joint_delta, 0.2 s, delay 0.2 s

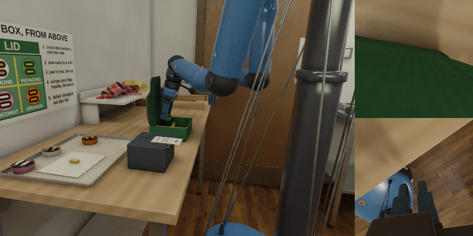R joints 47 -10 119 3 -104 -31, 295 -427 880, 8 -2 -100, -26 -97 0, 14. L joints -45 10 93 -10 -96 53, 423 -69 870, 20 4 -98, 17 -98 0, 54. Torso joints 737. Base. Camera 41 814 1100, 34 -91 -24, -94 -35 3

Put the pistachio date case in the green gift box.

L498496481501523502498 B500500500
